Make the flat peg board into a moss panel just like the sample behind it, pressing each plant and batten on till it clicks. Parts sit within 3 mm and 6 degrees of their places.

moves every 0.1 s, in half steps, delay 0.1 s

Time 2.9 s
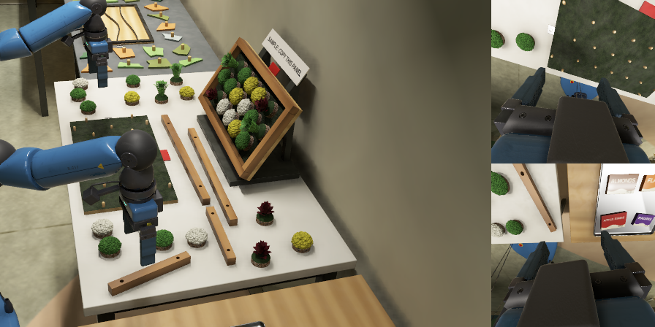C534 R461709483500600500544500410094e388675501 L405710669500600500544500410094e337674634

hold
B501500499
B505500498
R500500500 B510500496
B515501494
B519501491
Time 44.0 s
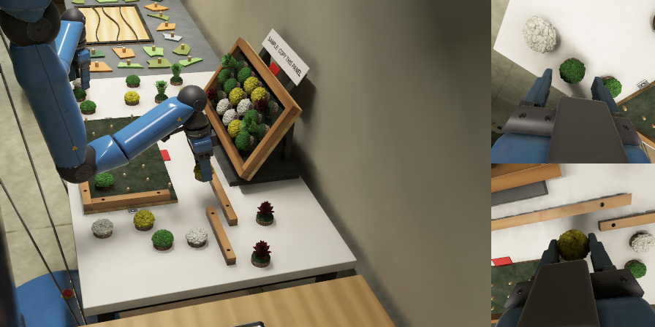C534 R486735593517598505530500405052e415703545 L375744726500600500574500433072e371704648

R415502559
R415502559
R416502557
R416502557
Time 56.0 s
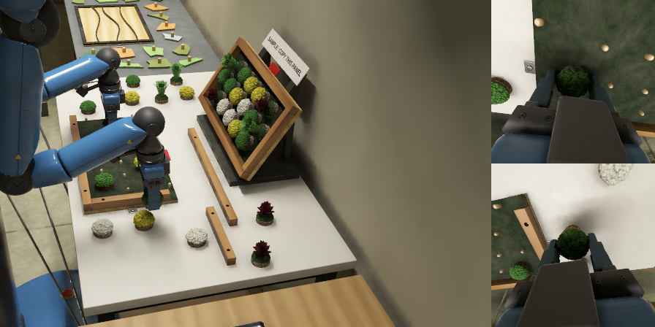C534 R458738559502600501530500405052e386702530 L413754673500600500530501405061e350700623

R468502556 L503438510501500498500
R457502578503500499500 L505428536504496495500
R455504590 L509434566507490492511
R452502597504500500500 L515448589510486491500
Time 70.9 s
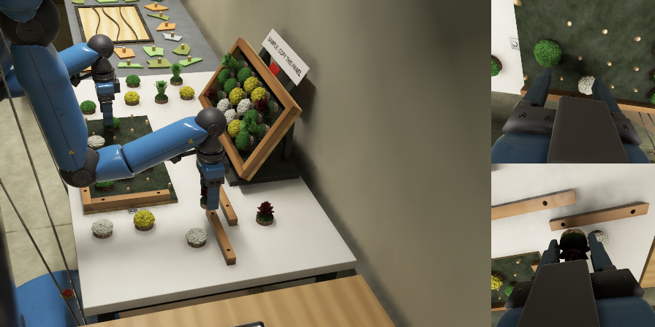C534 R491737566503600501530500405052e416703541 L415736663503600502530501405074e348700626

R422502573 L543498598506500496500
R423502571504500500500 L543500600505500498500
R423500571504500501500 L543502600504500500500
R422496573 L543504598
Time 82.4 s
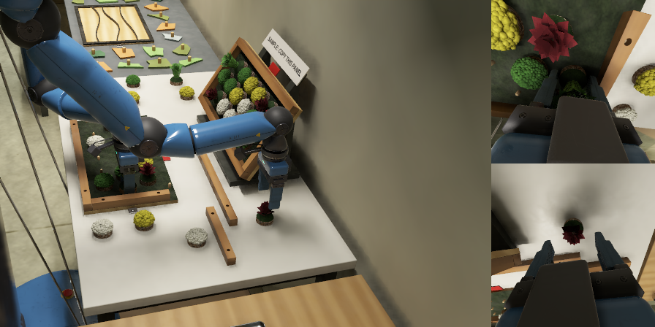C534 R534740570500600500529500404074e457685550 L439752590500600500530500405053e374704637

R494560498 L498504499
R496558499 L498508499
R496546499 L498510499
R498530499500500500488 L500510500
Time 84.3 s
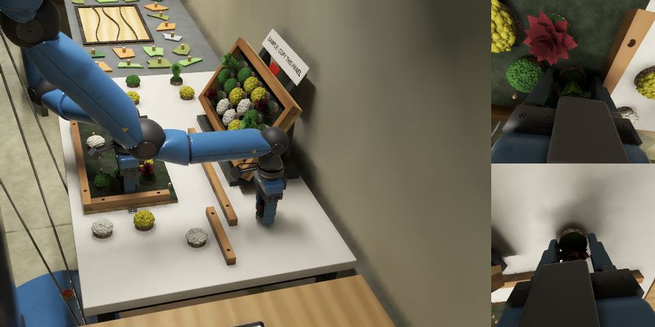C534 R532749570500600500529500404052e455687550 L439754589499600500530500405067e374704637

R440428522503498499500 L497492501
R421438527 L498466499
R410452532504500500500 L501438498497500497500
R406468537505500498500 L504420501492500488500
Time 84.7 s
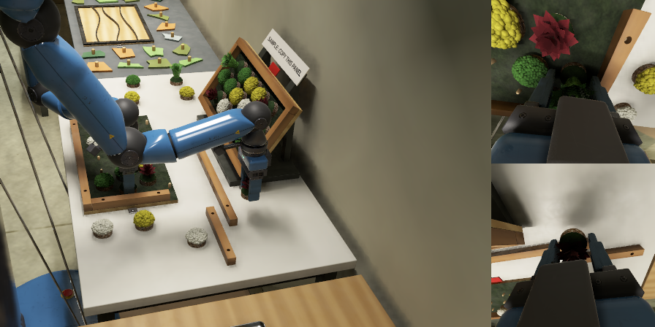C534 R517735576502600502530502405052e442694549 L438747589501600499530499405062e374704637

R404480542505500498500 L508414514489500483510
R401488541506500496500 L510428547491500484500
R397494539506500496500 L512452580496500488500
R398498542505500498500 L510478602501500492500
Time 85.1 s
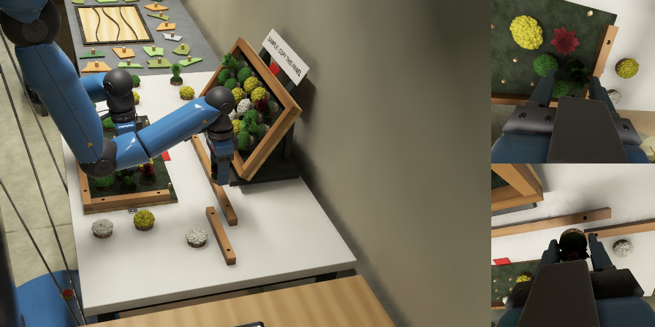C534 R495732584506600506530504405052e425701547 L441732599512599493529489405062e369704641

R402498543505500498500 L507494610506500496500
R402500543506500500500 L509502611507500498500
R399502545506500502500 L509504609507498498500
R397504544504500501500 L511502609509498499500
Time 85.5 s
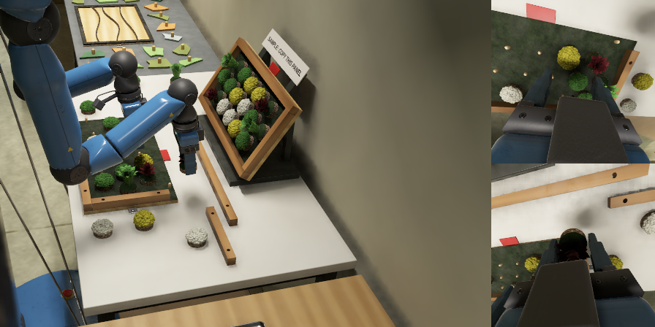C534 R474731594507599510530507405052e411704543 L442731623514599496529492405072e361704642

R396504541504500501500 L512502612509500499500
R399502540 L512504612509500499500
R401498539503500503500 L511504611509498499500
R401496541 L511502609508498501500
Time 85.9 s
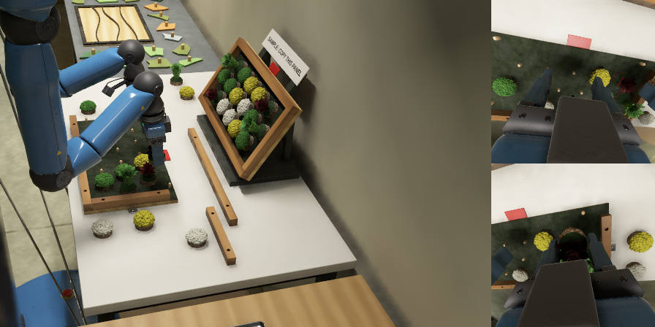C534 R451731603507599512530509405052e403704537 L445732647515599501530496405072e362704639

R401498539 L509498609508500501500
R419500531501498503500 L509498611508500501500
R442502523 L510496613507498503500
R470502512501500503500 L512498612507498505500
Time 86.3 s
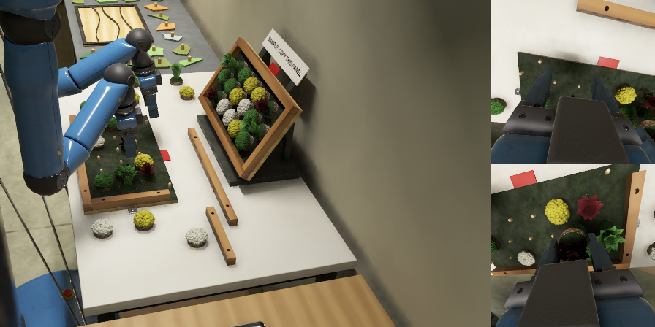C534 R434731609506599512531510405052e402704534 L447731670514599505530501405072e371704640

L516500609505500504500
R499500502 L515506606502500505500
L509516604501500509500
L506532597498500512500
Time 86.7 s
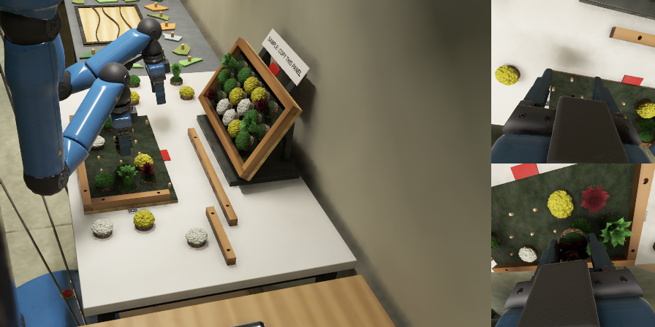C534 R433731610505599512530510405052e402704534 L450733693509599506530503405072e383703648

L504544583492498514500
L502548555493498512500
L501544526495500509500
L499526508
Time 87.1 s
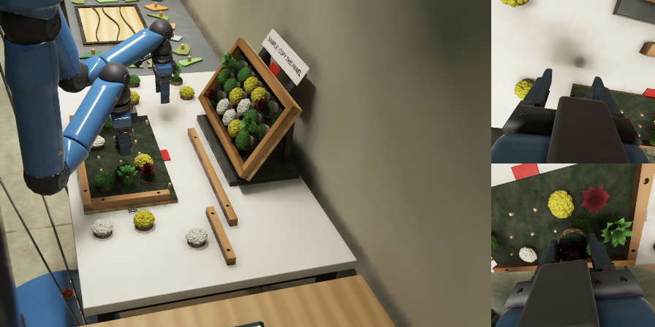C534 R433731610505599512530510405052e402704534 L450743706500600500530500405072e390701656

L499508502
L498500499502500501500
hold
hold
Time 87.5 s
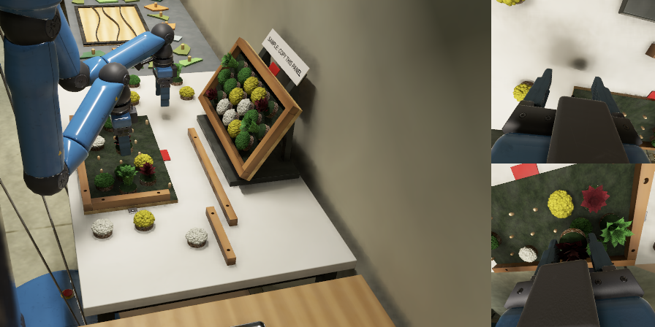C534 R433731610505599512530510405052e402704534 L450744706500600500530500405072e390701656

hold
hold
B499502500
B498507500
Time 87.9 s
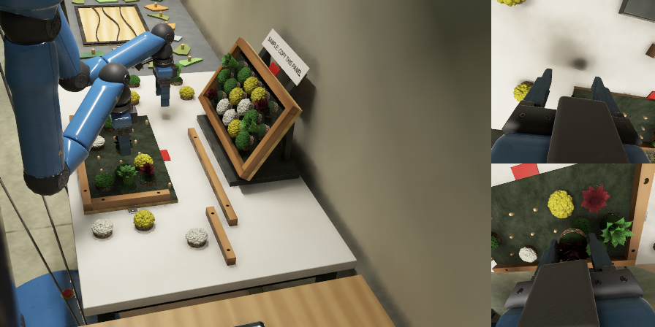C534 R433731610505599512530510405052e402704534 L450744706499600500530501405072e390701656

B496515500
B494522500
B492529500
B490535499
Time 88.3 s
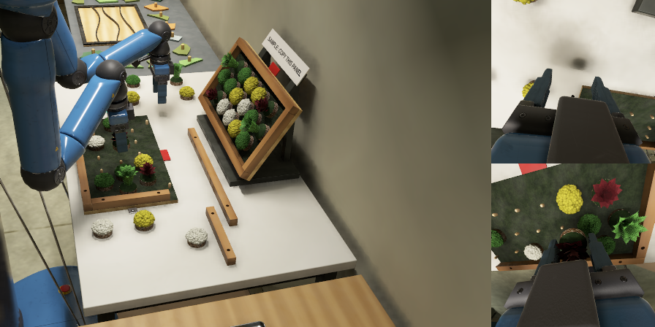C534 R428731618505599513530511405052e397704542 L445744714499600501530501405072e385701664

B489540499
B488543500
B488545500
B487546499
